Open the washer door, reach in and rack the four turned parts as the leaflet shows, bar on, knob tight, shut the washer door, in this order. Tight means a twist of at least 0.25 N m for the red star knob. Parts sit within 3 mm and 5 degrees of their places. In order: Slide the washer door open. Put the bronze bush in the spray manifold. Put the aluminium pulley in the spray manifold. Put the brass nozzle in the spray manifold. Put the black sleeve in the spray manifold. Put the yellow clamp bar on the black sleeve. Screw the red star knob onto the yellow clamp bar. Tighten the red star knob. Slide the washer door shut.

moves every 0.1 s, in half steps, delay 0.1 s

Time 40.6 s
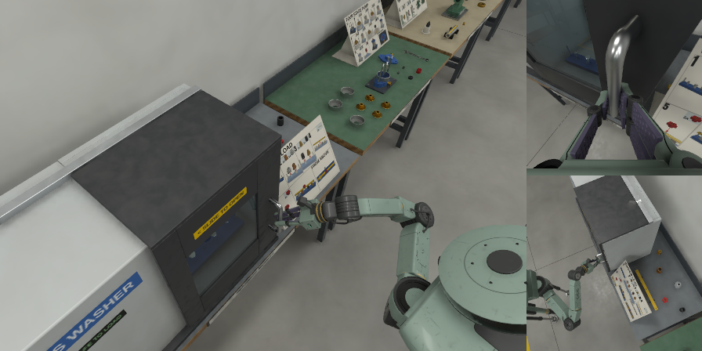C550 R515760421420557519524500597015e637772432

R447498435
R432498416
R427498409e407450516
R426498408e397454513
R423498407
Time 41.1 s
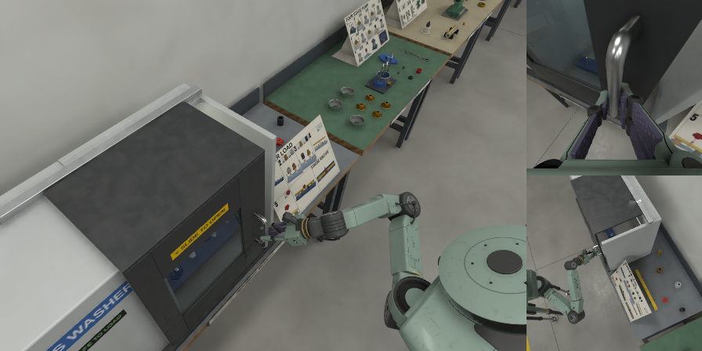C550 R501760405421558520525500597015e622762435

R422498406
R423500407
R423500407
R424498409
R424498409
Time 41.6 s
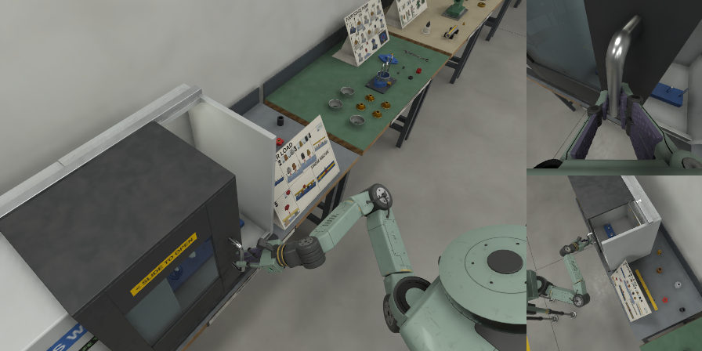C550 R482760382421558520525499597015e594749433

R423498410
R423498410
R425500413
R426500415
R429500415e403504438
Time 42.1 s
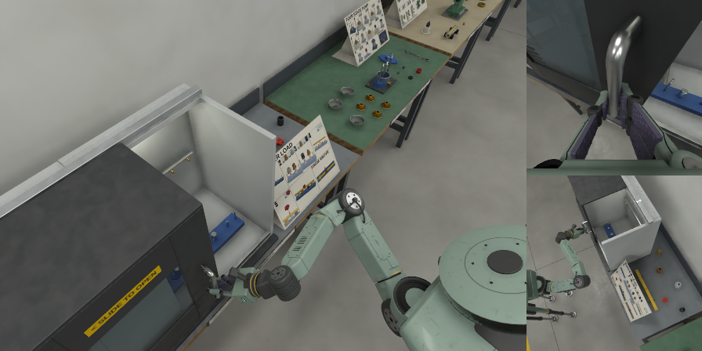C550 R463760360421558520524500597015e566739421

R430502417e403524438
R437500427e420520441
R447500437
R459500451
R469500463
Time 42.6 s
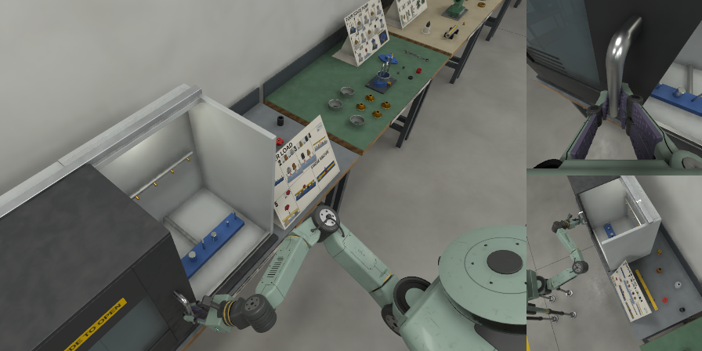C550 R447760341421558520524499597015e544741405

R482500478
hold
hold
hold
R500500500498500501518
hold
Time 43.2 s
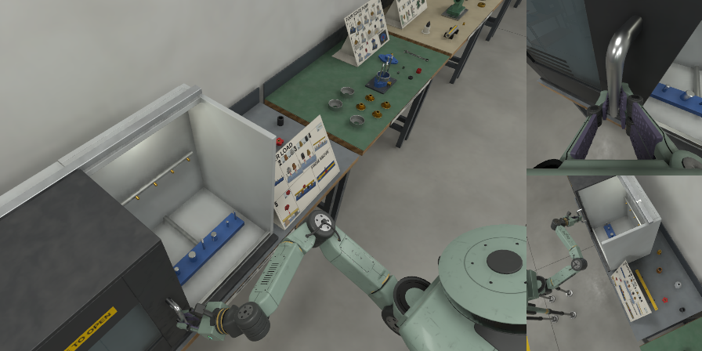C550 R444760337421558520524500597015e540740400

hold
hold
hold
hold
R515498497
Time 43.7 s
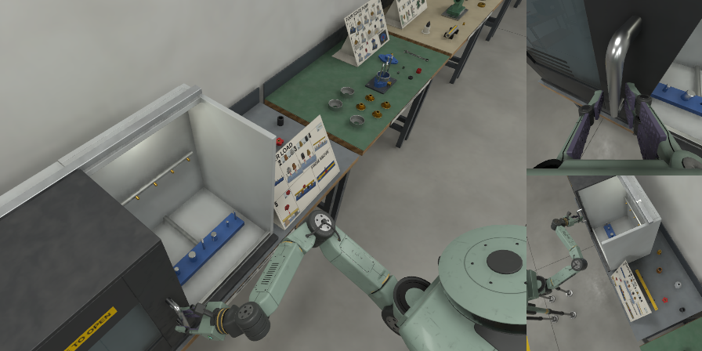C550 R444760337420557519524500597034e540741401

R538496491
R558494489500500500540
R566492493500500500540
R572494513503498500540
R579494543503494500540
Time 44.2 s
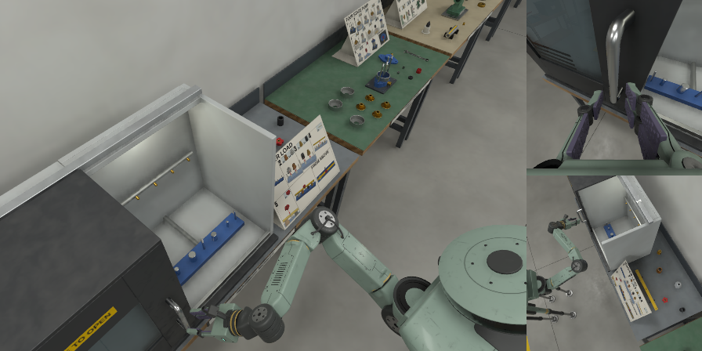C550 R454758336420557519524501597039e544739403

R578494570504494499540
R577492583504494499540
R575490584506494498540
R578488584505494497540
R581484585504494495539
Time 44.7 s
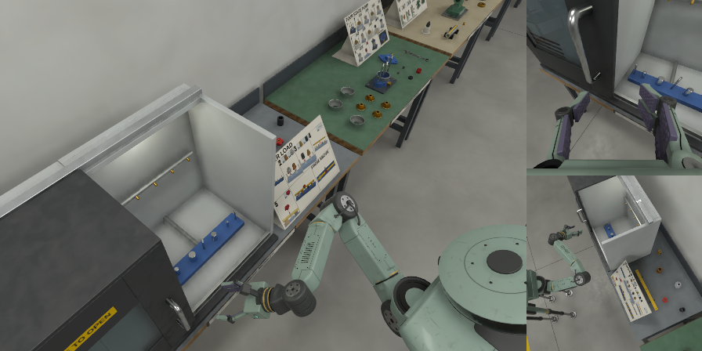C550 R474757351419556517518497598081e563741420

R580482580503496493500
R581478578504498492500e595530539
R584476578503500491500e593532533
R584474575500502490500
R589470575498504490500
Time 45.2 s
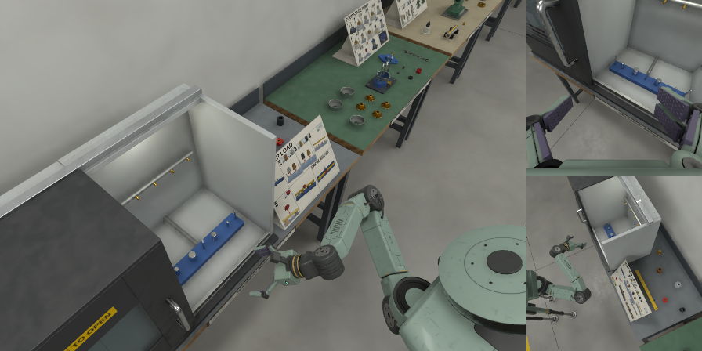C550 R495751372421559516514493599120e589749433

R588468568496506488500
R587466566496508488500
R589464565494510487500
R593462564493512486500e594482488
R593458560490516485500e612460476
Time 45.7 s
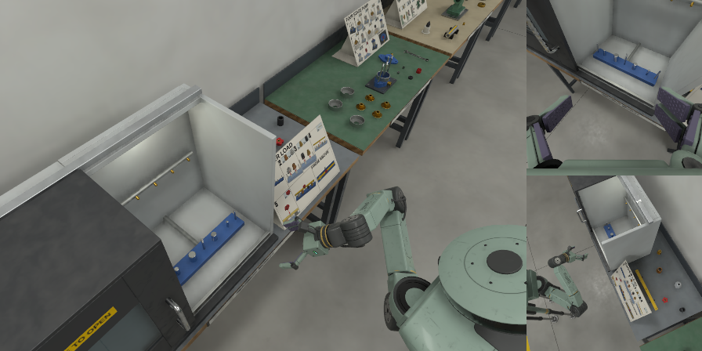C550 R518743389427566518519495598120e611753435

R592452555490518485500e614448464
R581458546491518487500e601450459
R566466539492516489500e579460462
R542480525495510493500e543480477
R521490512498504497500
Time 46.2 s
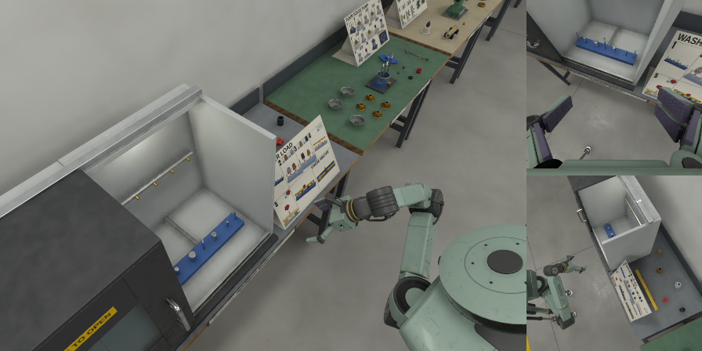C550 R539733402438575522532500595120e637743427

hold
hold
hold
B502498500
B507494500
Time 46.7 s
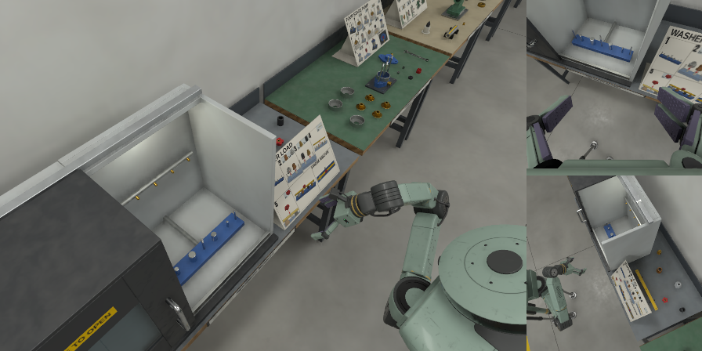C550 R542732404439576522534500594120e639743426

B512490500
B517485500
B522481500
B526477500
B531473500
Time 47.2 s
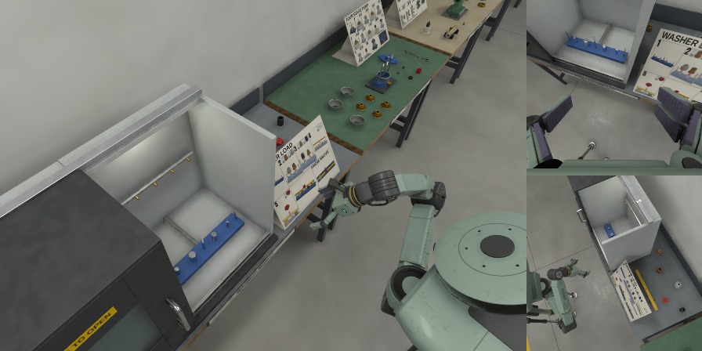C550 R542732414439576522534500594120e639743435

B535469500
B538466501
B541464501
B544462500
B547459500
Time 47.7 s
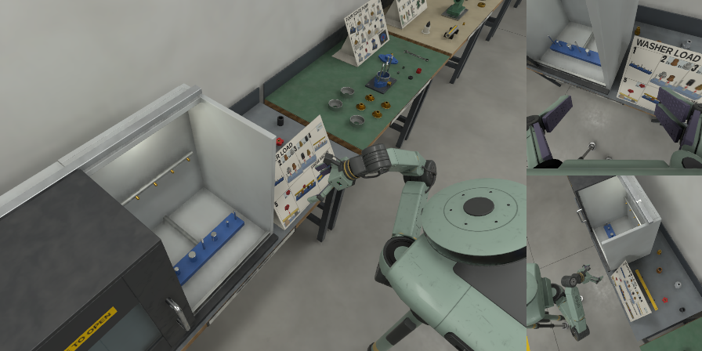C550 R542732440439576522534500594120e639743459

B549458500
B550456501
B552454500
B553453500
B553454500
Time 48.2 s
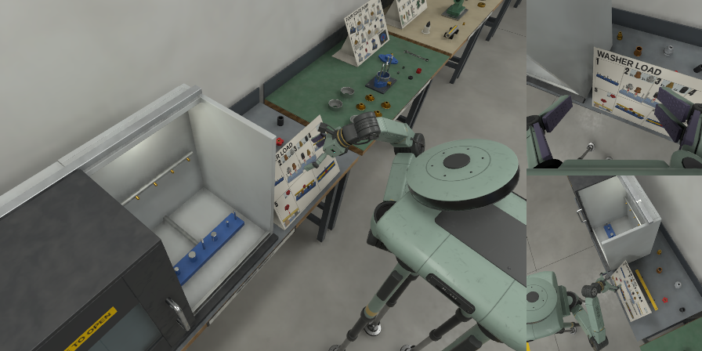C550 R541732475439576522534500594120e638743493

B552455501
B551456501
B551455500
B549457500
B547458500
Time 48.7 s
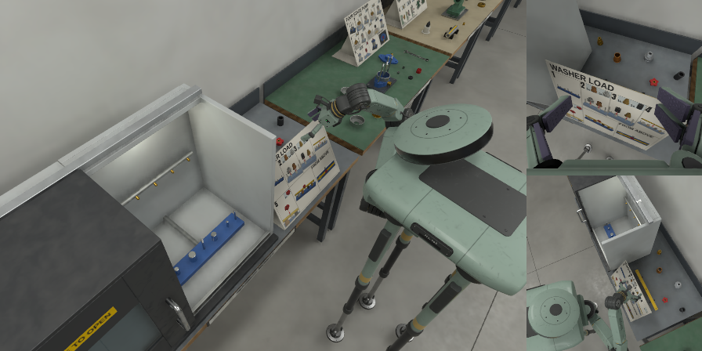C550 R541732510439576522534500594120e638743529

B544462500
B542464500
B538467501
B533471501
B530474500
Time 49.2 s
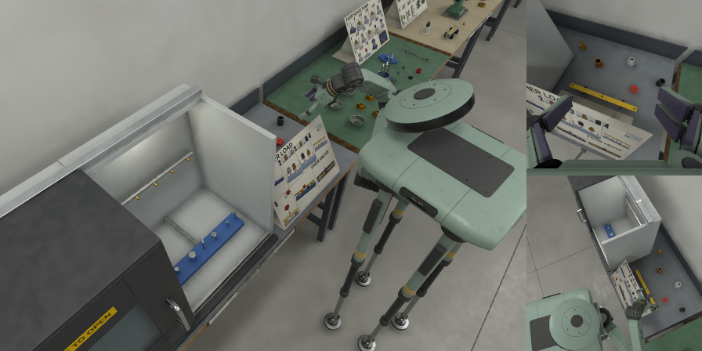C550 R541732539439577521534500594120e638743559

B526477500
B521481500
B516485500
B511490500
B507495500
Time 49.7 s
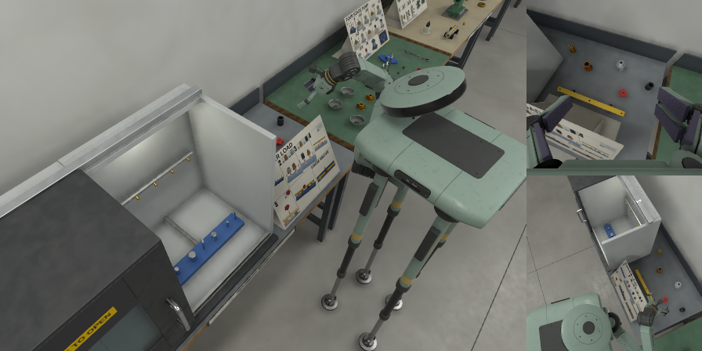C550 R541732554439576521534500594120e638743576

hold
hold
hold
hold
hold
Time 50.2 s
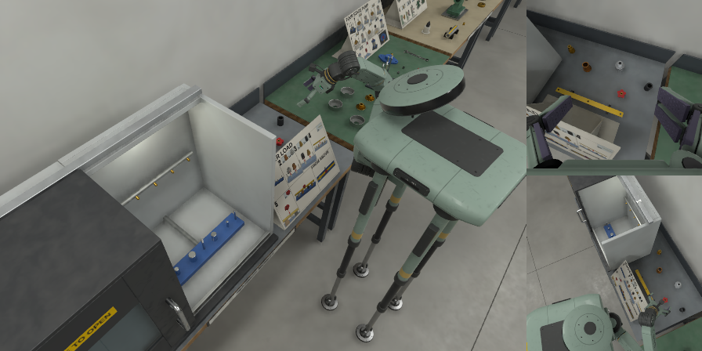C550 R541732555439576522534500594120e637743578

hold
hold
R479516495500498500460
R456534489500496500460
R433552483500496500460
R420560482500494500460
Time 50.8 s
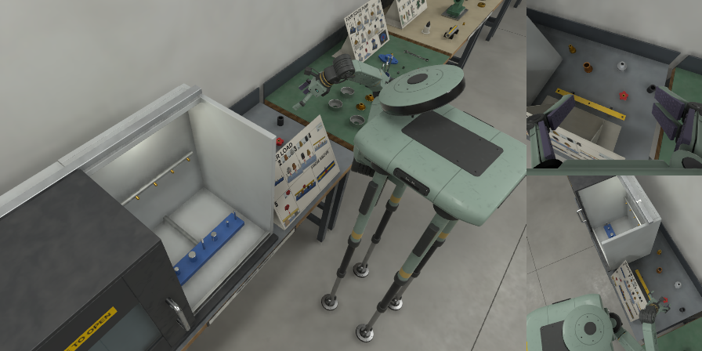C550 R535736554439577520532500595111e635743579

R414564481500494500460
R415566483500494500461
R417564485500494500500e439510518
R417564485501492502500
R415562483501494502500
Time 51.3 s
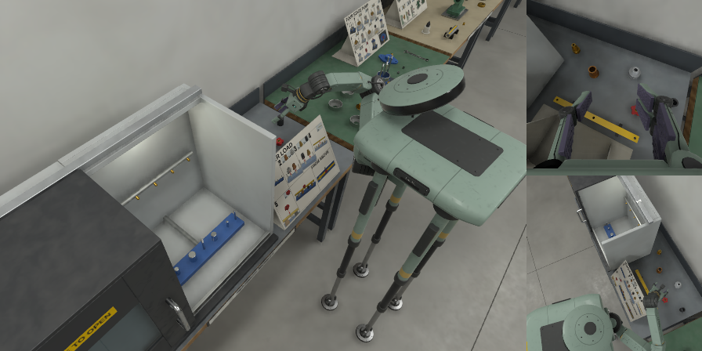C550 R513753550439577517527500596066e621743583

R414564481501494502500
R416562480498494501500
R417564482498494501500
R417564482501494502500
R417566482501494502500
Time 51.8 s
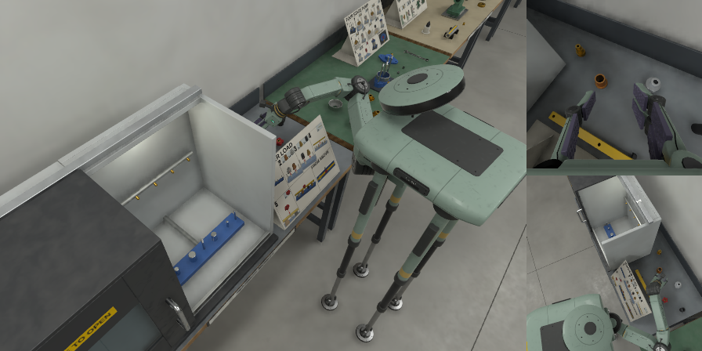C550 R491770545438577514522500598059e603746585

R415566483499494503500
R417566482498492501500
R420568482
R429570486501494502500
R447566490
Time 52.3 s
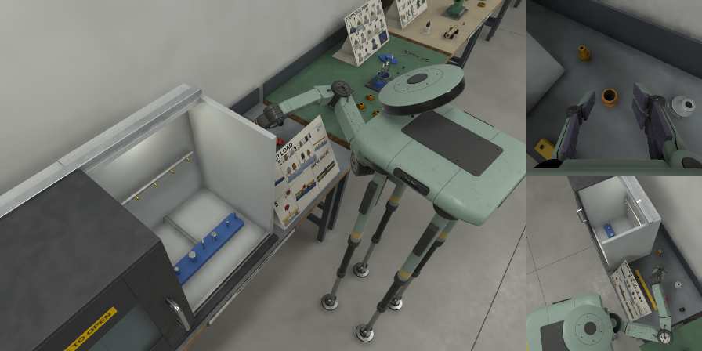C550 R470787540437577510516500599059e585752584

R469552494
R486530497
hold
hold
hold
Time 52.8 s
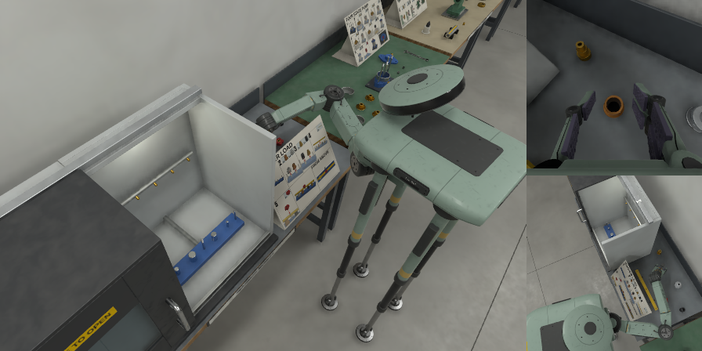C550 R464796539437577509515500599059e578757584

R500520500
R498540501
R498554501
R499556498
R501550497
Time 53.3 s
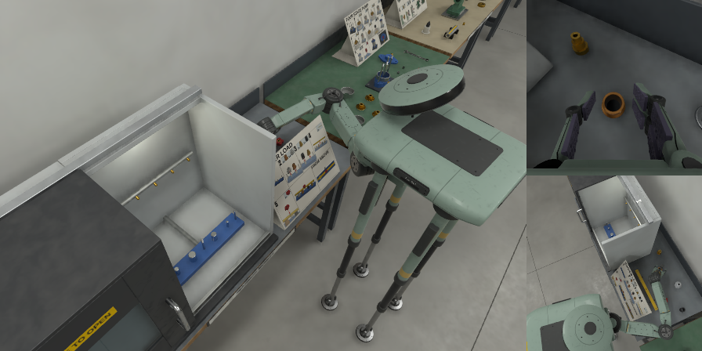C550 R464804539437577509515500599059e578761584

R500538500
R500522500
hold
hold
R500500500500498500460
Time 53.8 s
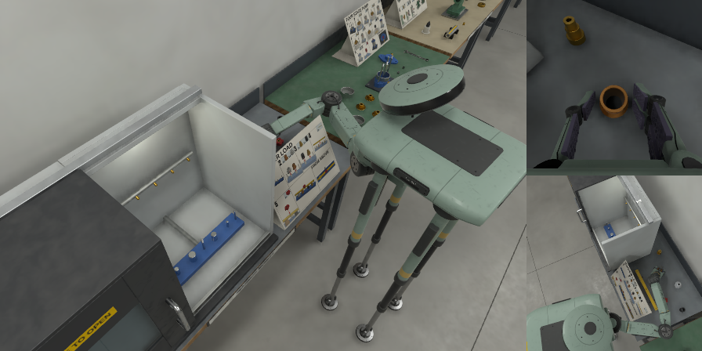C550 R464811539436577510515500599059e578765584

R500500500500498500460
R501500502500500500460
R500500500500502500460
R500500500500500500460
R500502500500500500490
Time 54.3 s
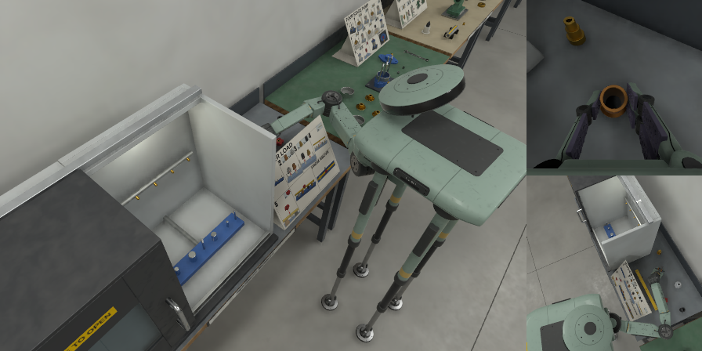C550 R464811539436577509515500599036e578765584

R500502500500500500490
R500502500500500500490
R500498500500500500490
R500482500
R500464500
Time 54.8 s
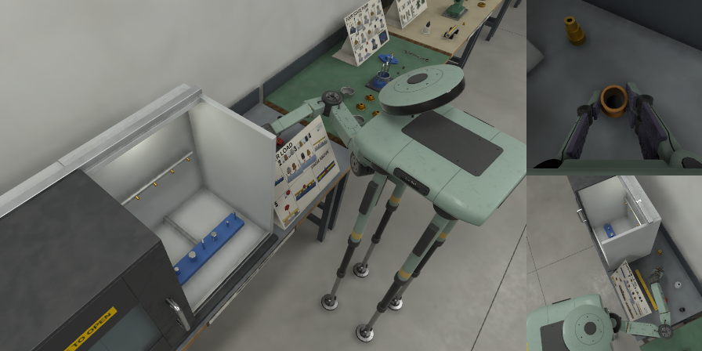C550 R464811539436577509515500599036e578765584

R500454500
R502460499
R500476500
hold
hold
